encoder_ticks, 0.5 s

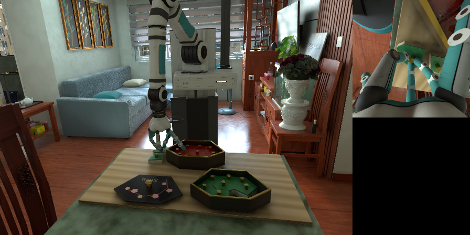R joints 30 41 133 0 6 15, 356 -174 49, 0 0 -100, 70 -71 0, 11, tips 0 -14 147, 113 -36 129, 8 11 147, -8 11 147, -112 -36 129. Torso joints 719. Base. Camera 1360 -49 514, -95 -5 -31, -3 100 -5
2394,2509,3564,2050,2116,2216,11,0,-14,147,113,-36,129,8,11,147,-8,11,147,-112,-36,129,719,0,0,2048

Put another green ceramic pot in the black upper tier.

2393,2426,3592,2048,2171,2225,0,0,-10,145,103,-34,137,8,9,145,-7,8,145,-103,-34,137,719,0,0,2048
